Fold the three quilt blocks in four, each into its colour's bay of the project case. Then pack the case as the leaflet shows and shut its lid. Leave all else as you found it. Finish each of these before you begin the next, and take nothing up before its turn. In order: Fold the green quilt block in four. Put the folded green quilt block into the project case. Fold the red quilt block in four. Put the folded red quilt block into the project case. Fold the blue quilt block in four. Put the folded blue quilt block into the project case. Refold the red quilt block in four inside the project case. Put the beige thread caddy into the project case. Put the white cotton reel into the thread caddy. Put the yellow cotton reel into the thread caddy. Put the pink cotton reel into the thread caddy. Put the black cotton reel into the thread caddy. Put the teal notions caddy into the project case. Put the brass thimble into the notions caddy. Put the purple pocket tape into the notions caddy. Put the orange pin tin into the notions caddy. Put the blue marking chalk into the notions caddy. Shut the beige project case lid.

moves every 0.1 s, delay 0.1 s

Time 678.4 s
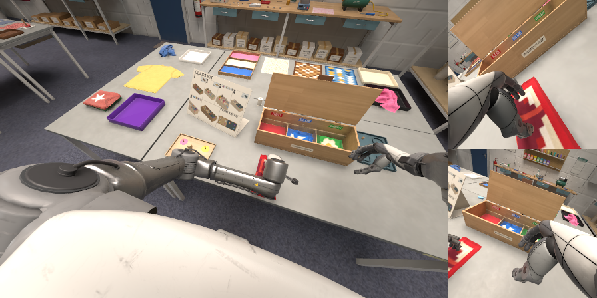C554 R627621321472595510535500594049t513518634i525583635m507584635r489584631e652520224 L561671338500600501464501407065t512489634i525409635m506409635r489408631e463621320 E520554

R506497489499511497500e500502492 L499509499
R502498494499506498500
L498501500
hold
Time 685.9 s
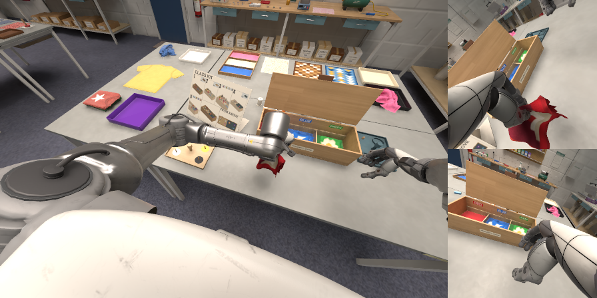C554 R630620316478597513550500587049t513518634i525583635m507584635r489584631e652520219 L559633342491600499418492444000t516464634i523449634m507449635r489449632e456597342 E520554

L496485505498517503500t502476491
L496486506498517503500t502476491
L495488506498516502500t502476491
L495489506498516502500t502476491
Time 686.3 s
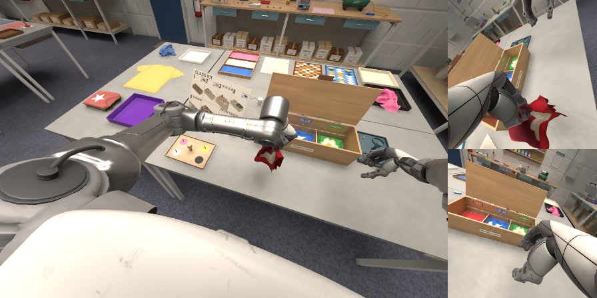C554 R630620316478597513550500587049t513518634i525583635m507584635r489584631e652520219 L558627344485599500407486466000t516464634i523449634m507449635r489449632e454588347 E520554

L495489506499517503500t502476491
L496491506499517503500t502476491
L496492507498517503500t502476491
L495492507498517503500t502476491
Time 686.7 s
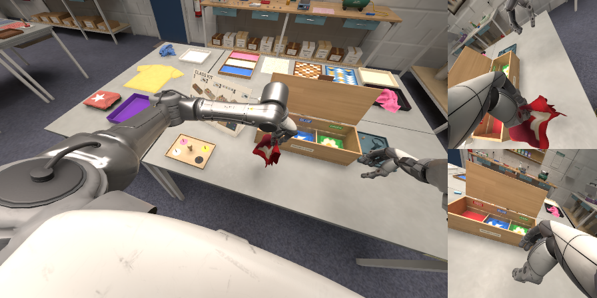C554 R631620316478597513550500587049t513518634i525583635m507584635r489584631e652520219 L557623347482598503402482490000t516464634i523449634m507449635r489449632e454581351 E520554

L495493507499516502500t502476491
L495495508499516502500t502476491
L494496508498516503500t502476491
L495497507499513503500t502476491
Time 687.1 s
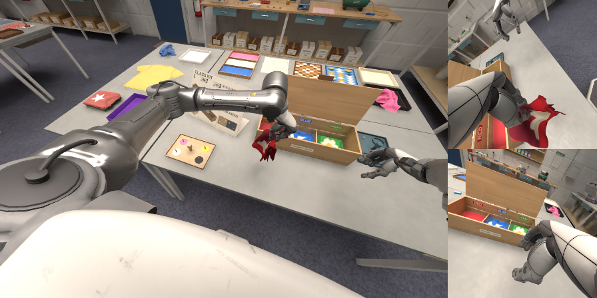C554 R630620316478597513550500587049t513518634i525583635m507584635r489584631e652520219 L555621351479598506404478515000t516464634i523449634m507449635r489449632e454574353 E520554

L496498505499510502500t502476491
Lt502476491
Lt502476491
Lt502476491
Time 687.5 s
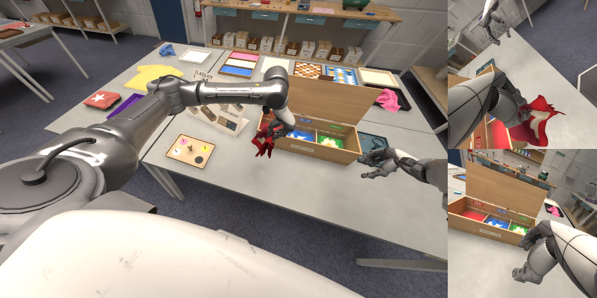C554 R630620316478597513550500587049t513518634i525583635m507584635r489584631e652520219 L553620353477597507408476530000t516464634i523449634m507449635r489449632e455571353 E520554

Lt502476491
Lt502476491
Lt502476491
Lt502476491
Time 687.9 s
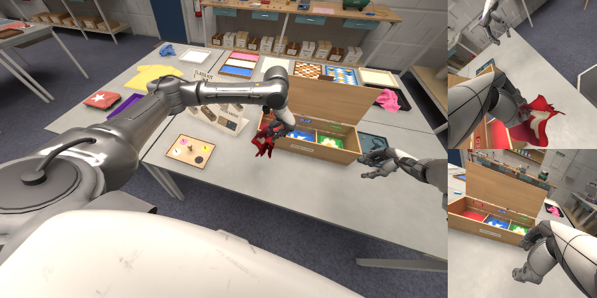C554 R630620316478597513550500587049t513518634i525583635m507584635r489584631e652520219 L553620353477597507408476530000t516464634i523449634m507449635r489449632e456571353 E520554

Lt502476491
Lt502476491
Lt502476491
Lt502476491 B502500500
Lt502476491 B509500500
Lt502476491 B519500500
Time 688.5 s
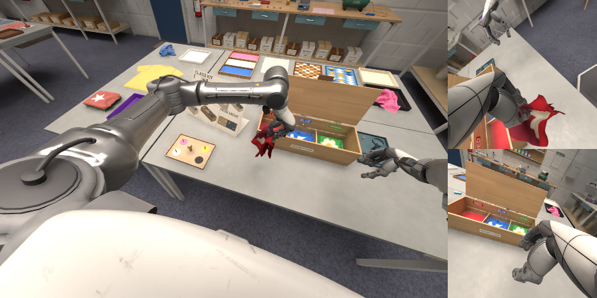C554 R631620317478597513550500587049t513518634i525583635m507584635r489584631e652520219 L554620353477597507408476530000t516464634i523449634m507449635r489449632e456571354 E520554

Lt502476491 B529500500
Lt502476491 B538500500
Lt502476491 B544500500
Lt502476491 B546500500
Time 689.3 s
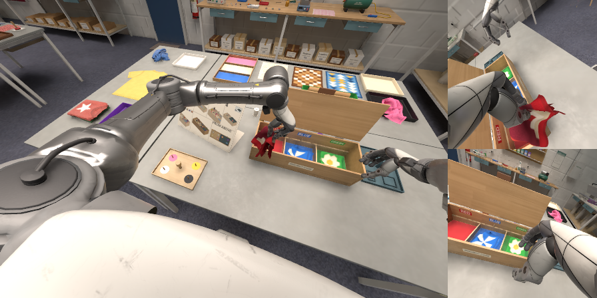C554 R630620316478597513550500587049t513518634i525583635m507584635r489584631e651520217 L553620353477597507408476530000t516464634i523449634m507449635r489449632e455571351 E520554

Lt502476491 B520500500
Lt502476491
Lt502476491
Lt502476491
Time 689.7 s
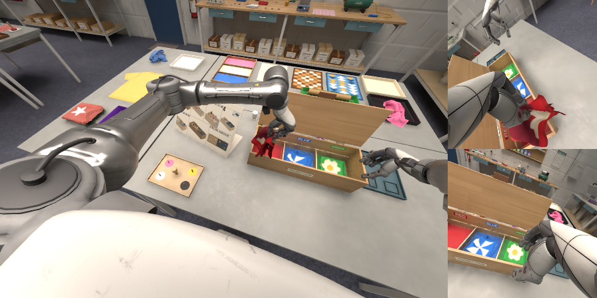C555 R630620315478597512550501587049t513518634i525583635m507584635r489584631e651520217 L553620352477597507408476530000t516464634i523449634m507449635r489449632e455571352 E520554

Lt502476491
Lt502476491
Lt502476491
Lt502476491
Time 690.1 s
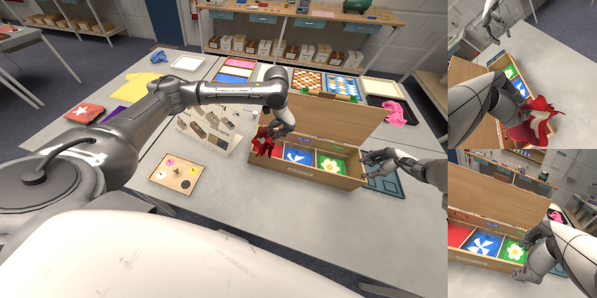C554 R631620317478597513550500587049t513518634i525583635m507584635r489584631e652520220 L554620353477597507408476530000t516464634i523449634m507449635r489449632e456571354 E520554

Lt502476491
Lt502476491
Lt502476491
Lt502476491
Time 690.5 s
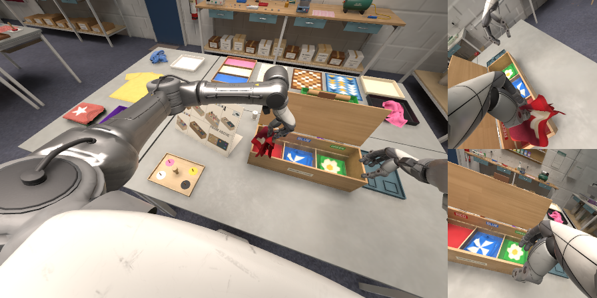C554 R630620316478597513550500587049t513518634i525583635m507584635r489584631e652520219 L553620353477597507408476530000t516464634i523449634m507449635r489449632e456571354 E520554

Lt502476491
Lt502476491
Lt502476491
L499499499t502476491
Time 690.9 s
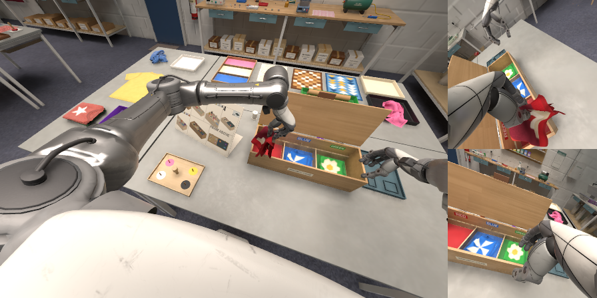C554 R630620316478597513550500587049t513518634i525583635m507584635r489584631e652520219 L553620353477597507408476530000t516464634i523449634m507449635r489449632e455571353 E520554

L504499507t502476491
L511499516t502476491
L518500523500500499500t502476491
L521501527t502476491
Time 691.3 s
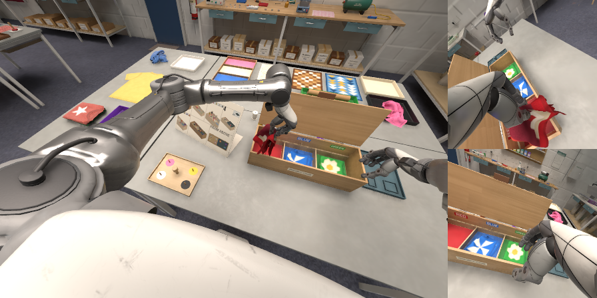C554 R631620316478597513550500587049t513518634i525583635m507584635r489584631e652520219 L557620358477597507408476530000t516464634i523449634m507449635r489449632e459571353 E520554

L520502526t502476491
L517502524t502476491
L513503520501501498500t502476491
L509504515t502476491
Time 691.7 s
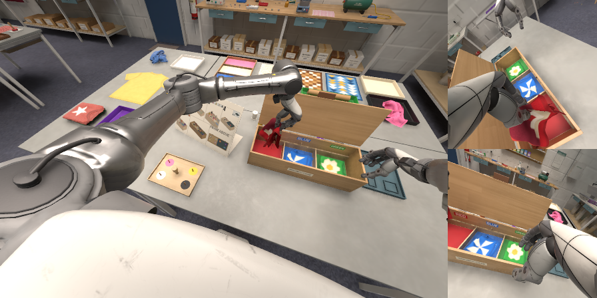C554 R630620316478597513550500587049t513518634i525583635m507584635r489584631e652520219 L565622369477597506408476530000t516464634i523449634m507449635r489449632e469569352 E520554

L505507509t502476491
L501510504500500499500t502476491
L499517501t502476491
L498523500500500499500t502476491
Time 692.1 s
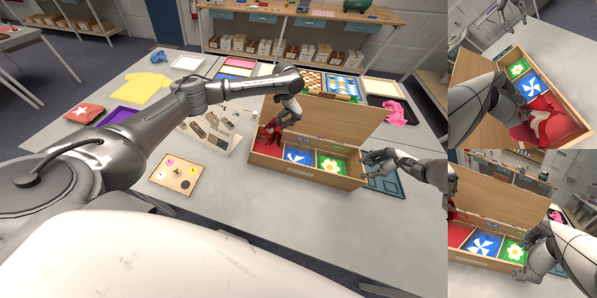C554 R630620316478597513550500587049t513518634i525583635m507584635r489584631e652520219 L568626373479597506408478531000t516464634i523449634m507449635r489449632e474570351 E520554

L497529500501500498500t502476491
L497532499t502476491
L497533499t502476491
L498531500500500500500t502476491
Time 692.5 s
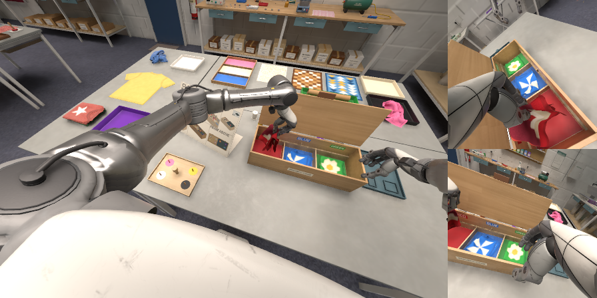C554 R630620316478597513550500587049t513518634i525583635m507584635r489584631e652520219 L568639373480598507407479531000t516464634i523449634m507449635r489449632e474577348 E520554

L497529501500500501500t502476491
L495527500501500502500t502476491e510508494
L490521502503500506500t502476491
L485514503504500510500t502476491
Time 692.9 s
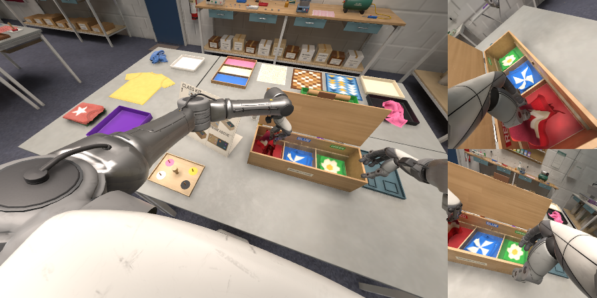C554 R630620316478597513550500587049t513518634i525583635m507584635r489584631e652520219 L566652374477597507408476531000t516464634i523449634m507449635r489449632e476582345 E520554

L481509504505500513500t502476491
L479506505505500514500t502476491
L481503505505500513500t502476491
L486501503504500510500t502476491
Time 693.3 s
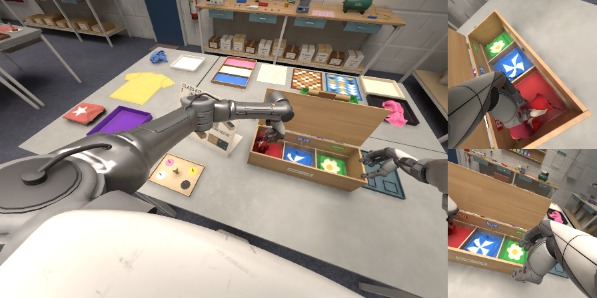C554 R630620316478597513550500587049t513518634i525583635m507584635r489584631e652520219 L558656376459590513414457528000t516464634i523449634m507449635r489449632e479581345 E520554

L492499501502500506500t502476491
Lt502476491
Lt502476491
L499499499t502476491
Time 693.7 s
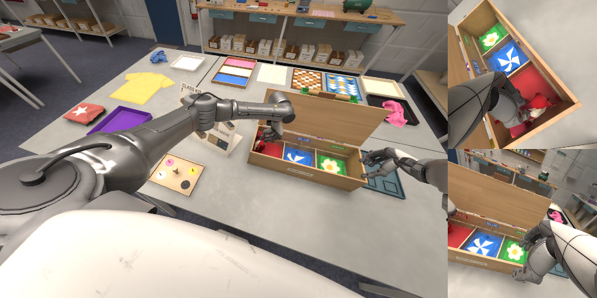C554 R630620316478597513550500587049t513518634i525583635m507584635r489584631e652520219 L555656377452587515418450527000t516464634i523449634m507449635r489449632e481580345 E520554

Lt502476491
Lt502476491
Lt502476491
Lt502476491
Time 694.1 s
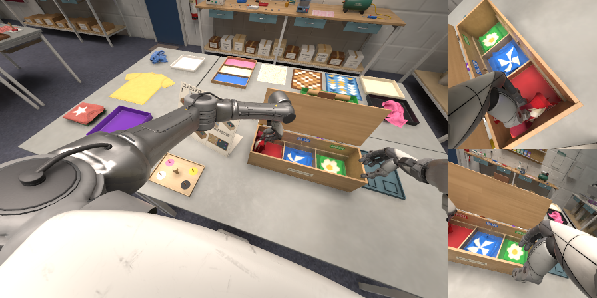C554 R630620316478597513550500587049t513518634i525583635m507584635r489584631e652520219 L555656377452587515418450527000t516464634i523449634m507449635r489449632e481580345 E520554

Lt502476491
Lt502476491
Lt502476491
Lt502476491
Lt502476491
L501500498t502476491
L505502496501500501500t502476491
L509503494t502476491
L512505493500500500500t502476491
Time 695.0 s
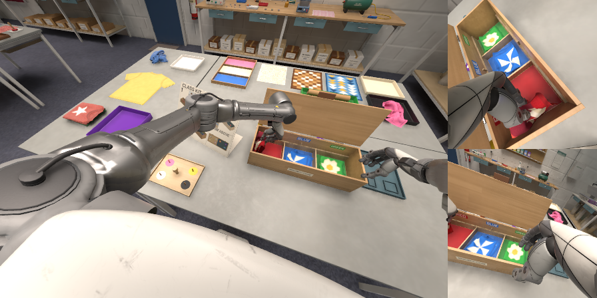C554 R630620316478597513550500587049t513518634i525583635m507584635r489584631e652520219 L557657377452586516418450527000t516464634i523449634m507449635r489449632e483580344 E520554

L513506493499500498500t502476491
L513507494499500497500t502476491
L511509495500500496500t502476491
L510510495499500495500t502476491
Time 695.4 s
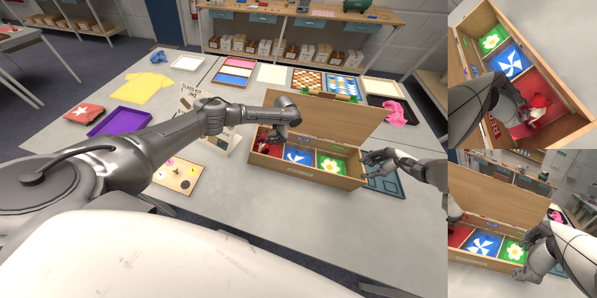C554 R630620316478597513550500587049t513518634i525583635m507584635r489584631e652520219 L562660374453587515417451528000t516464634i523449634m507449635r489449632e489582340 E520554

L509511495499500494500t502476491
L510512495499500494500t502476491
L509512496498500494500t502476491
L507512496498500493500t502476491
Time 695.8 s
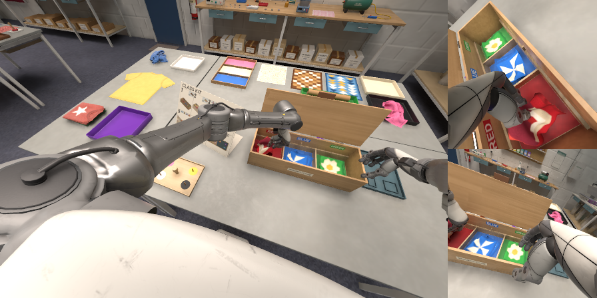C554 R630620316478597513550500587049t513518634i525583635m507584635r489584631e652520219 L568665373460591513414458528000t516464634i523449634m507449635r489449632e492585337 E520554

L505513496498500491500t502476491
L503514497497500490500t502476491
L501513498497500491500t502476491
L499511498498500493500t502476491
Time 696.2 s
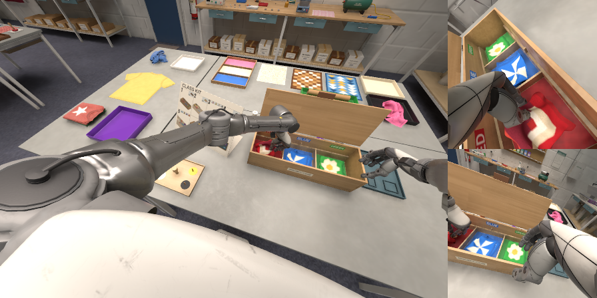C554 R630620316478597513550500587049t513518634i525583635m507584635r489584631e652520219 L571672372471595509409469530000t516464634i523449634m507449635r489449632e492589335 E520554

L499506499t502476491
Lt502476491
Lt502476491
Lt502476491
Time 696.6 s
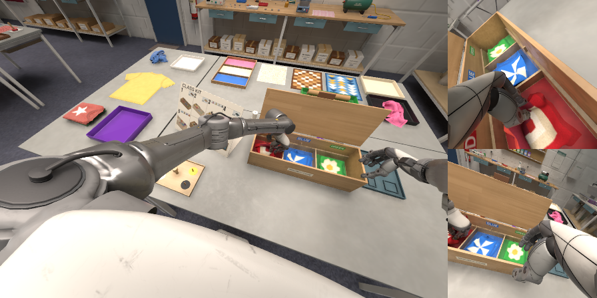C554 R630620316478597513550500587049t513518634i525583635m507584635r489584631e652520219 L572675371477597507408476530000t516464634i523449634m507449635r489449632e492591334 E520554

Lt502476491
L497499499500500499500t502476491
Lt502477492r500499500
L498498499499500498500t501485495i501503498m499499498r500494500
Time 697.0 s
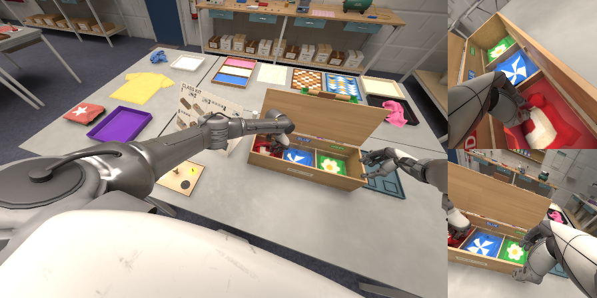C554 R630620316478597513550500587049t513518634i525583635m507584635r489584631e652520219 L572675371477597507408476530000t516464634i523449634m507449635r489449632e491592334 E520554

L498497498499500497500t500496499i503488502m499488500r500487500
L497497499499500496500t499503500i502483501m499486499r500484500
L497498499499500496500t499505500i501481500m500485500
L497498499499500496500t499506501i500485500m500492501
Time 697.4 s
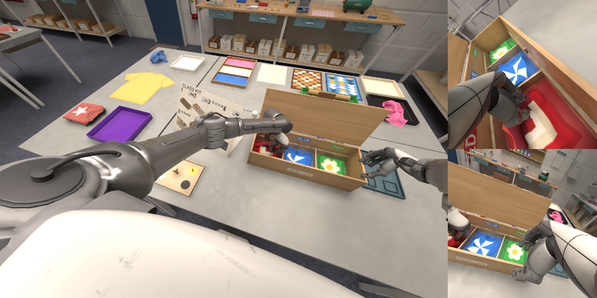C554 R630620316478597513550500587049t513518634i525583635m507584635r489584631e652520219 L572675372482598506407481530010t516464634i525439637m506437634r489434632e488592335 E520554

L497498499499500496500i500495500m500497501
Li500501500
hold
hold
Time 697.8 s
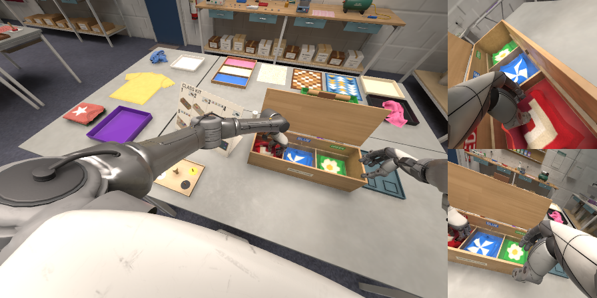C554 R630620316478597513550500587049t513518634i525583635m507584635r489584631e652520219 L572675371486599505406485531021t515468634i525431636m506431635r489431632e485594336 E520554

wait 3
L498498498
hold
hold
L499497499499500496500
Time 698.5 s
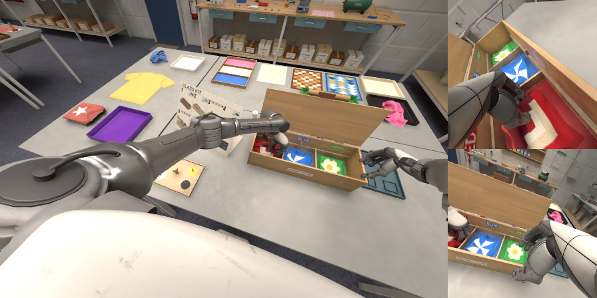C554 R630620316478597513550500587049t513518634i525583635m507584635r489584631e652520219 L572675371486599505406485531021t515468634i525431636m506431635r489431632e485594336 E520554

L500496498497500492500e494501503
L501494497496500489500
L504493497495500486500
L507492496495500486500
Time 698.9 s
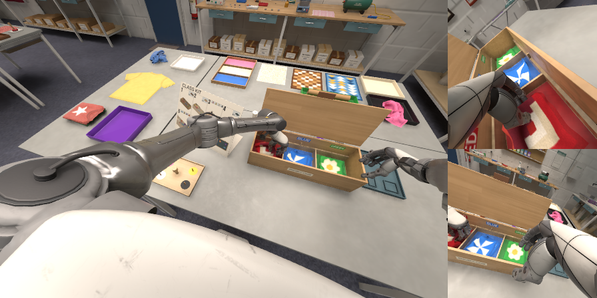C554 R630620316478597513550500587049t513518634i525583635m507584635r489584631e652520219 L573673371495600502405495531021t515468634i525431636m506431635r489431632e481595337 E520554

L509491496496500488500
L508489495497500491500
L506487496
L503484498500500500500
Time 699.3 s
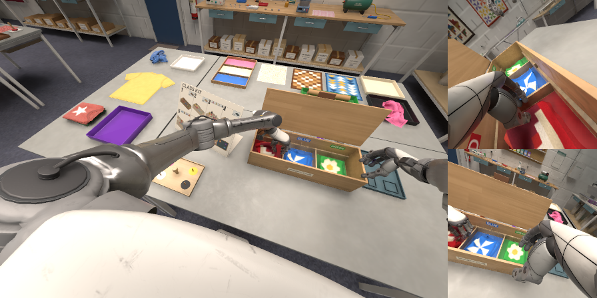C554 R630620316478597513550500587049t513518634i525583635m507584635r489584631e652520219 L578670369513599496406513531021t515468634i525431636m506431635r489431632e478598336 E520554

L501482498501500503500
L499481498501500504500
L497483499501500504500
L495484500501500503500
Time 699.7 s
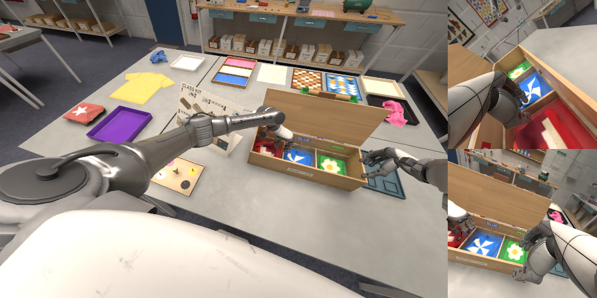C554 R630620316478597513550500587049t513518634i525583635m507584635r489584631e652520219 L579663369510599496406511531021t515468634i525431636m506431635r489431632e477595339 E520554

L494484501501500503500
L492484501501500503500
L491484501501500503500
L489484502501500503500
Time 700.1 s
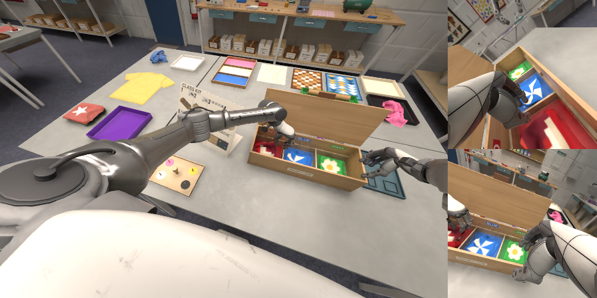C554 R630620316478597513550500587049t513518634i525583635m507584635r489584631e652520219 L577657369505600498405505531021t515468634i525431636m506431635r489431632e475592341 E520554

L487485503501500503500
L489488502501500502500
L491491502
L494494501500501501500
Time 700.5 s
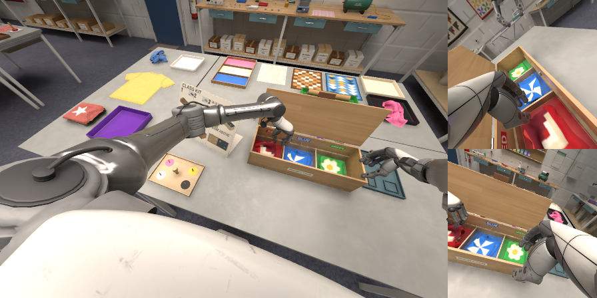C554 R630620316478597513550500587049t513518634i525583635m507584635r489584631e652520219 L573651371501600500405501531021t515468634i525431636m506431635r489431632e470589344 E520554

hold
hold
hold
hold
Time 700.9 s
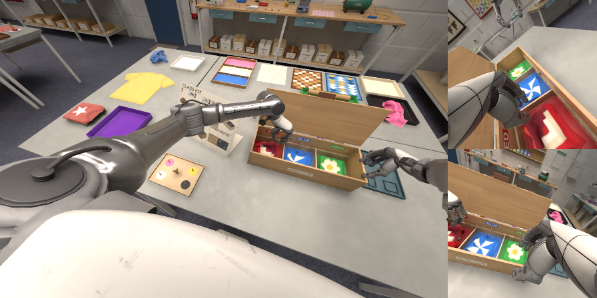C554 R630620316478597513550500587049t513518634i525583635m507584635r489584631e652520219 L571650371500600500405500532021t515468634i525431636m506431635r489431632e470588345 E520554

L496504502t500501500i500499500m500499500r500498500
L493509506t499504500i500495500m500495500r500495500
L490513509t499508500i500492500m500492500r500492500e504500499
L490515510t498510500i500490500m500490500r500490500
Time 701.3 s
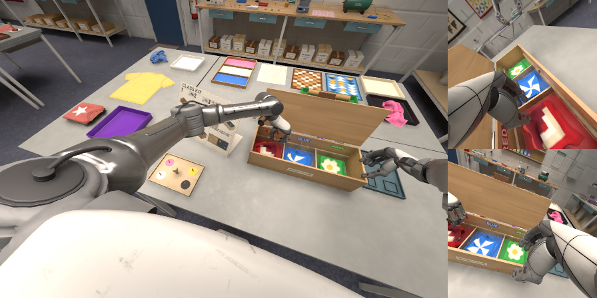C554 R630620316478597513550500587049t513518634i525583635m507584635r489584631e652520219 L570653373500600500405500532026t515471634i525428636m506428635r489427632e470589344 E520554

L490516510t498510500i500490500m500489500r500489500
L491518508t498510500i500490500m500490500r500490500
L494518507
L495519505
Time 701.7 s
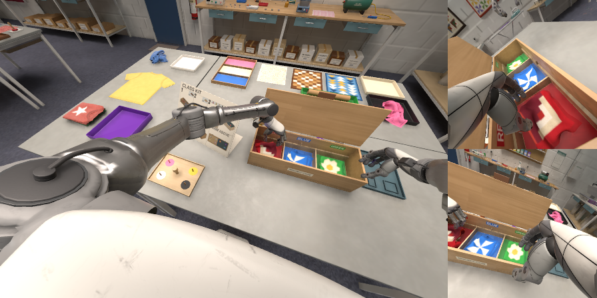C554 R630620316478597513550500587049t513518634i525583635m507584635r489584631e652520219 L566661378500600500405500532052t513483635i525415636m506415635r489414632e471590343 E520554

L496520504
L497521503
L498521503
L500520502
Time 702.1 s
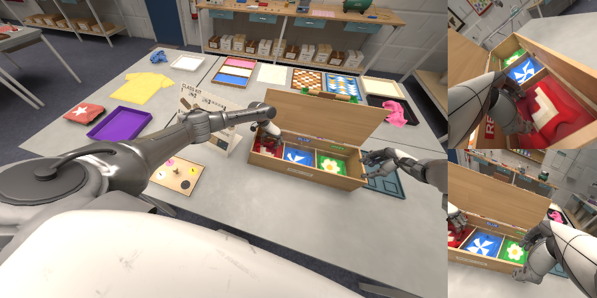C554 R630620316478597513550500587049t513518634i525583635m507584635r489584631e652520219 L565670380500600499405501532056t513485635i525413636m506413635r489413632e476593340 E520554

L500516502
L499511501
L499506500
hold
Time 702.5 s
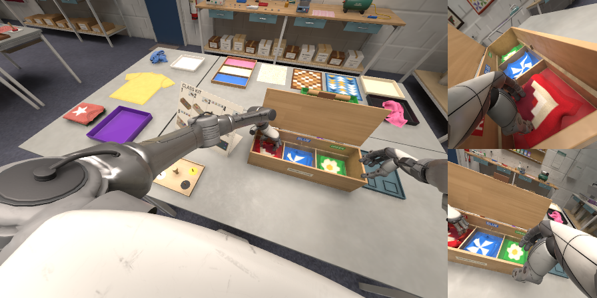C554 R630621316478597513550500587049t513518634i525583635m507584635r489584631e652520219 L566677381500600499405501532056t513485635i525413636m506413635r489413632e484594337 E520554

hold
hold
hold
hold
L497497497
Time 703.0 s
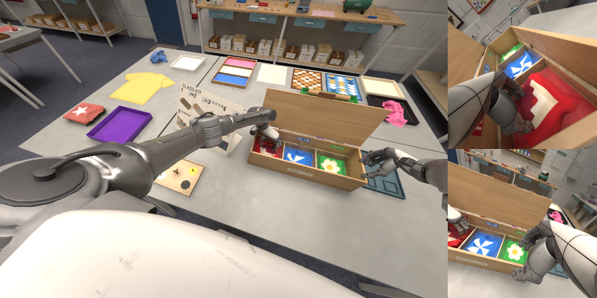C554 R630620316478597513550500587049t513518634i525583635m507584635r489584631e652520219 L566677381500600500405500532056t513485635i525413636m506413635r489413632e485593336 E520554

hold
L497498498
hold
hold
hold
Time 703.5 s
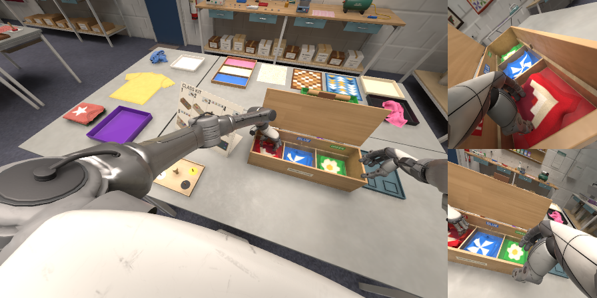C554 R630620316478597513550500587049t513518634i525583635m507584635r489584631e652520219 L566677381500600500405500532056t513485635i525413636m506413635r489413632e484594336 E520554

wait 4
L498492498
L498486498
L497482497
L496480495
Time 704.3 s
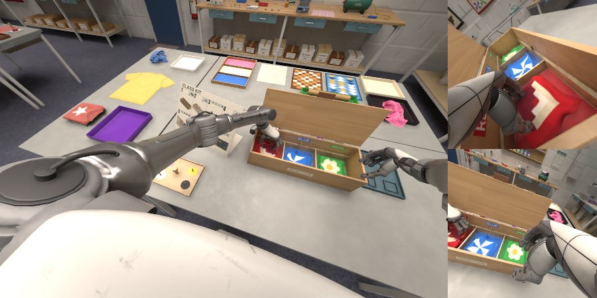C554 R630621316478597513550500587049t513518634i525583635m507584635r489584631e652520219 L566675381500600500405500532056t513485635i525413636m506413635r489413632e481594338 E520554

L496482491
L496487488e484498507
L495490483
L494492479
